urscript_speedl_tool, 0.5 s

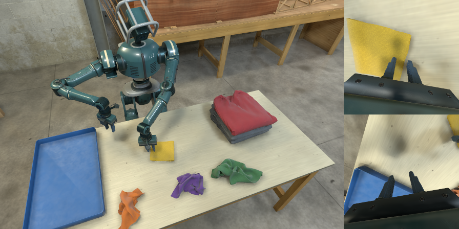R -387 974 866, 1 100 -1, 89 -1 -45, 40. L -135 1112 806, 15 99 0, -99 15 1, 29. Base. Camera 1938, 0 70 71, 100 0 0

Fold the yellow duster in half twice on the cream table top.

speedl(in_tool([0.000, 0.000, 0.000, 0.00, 0.00, 0.00]), a=5) # right
rq_move(163) # right
speedl(in_tool([0.001, 0.030, -0.022, -0.15, 0.00, 0.00]), a=5) # left
rq_move(173) # left
set_base([0.000, 0.000, 0.000])
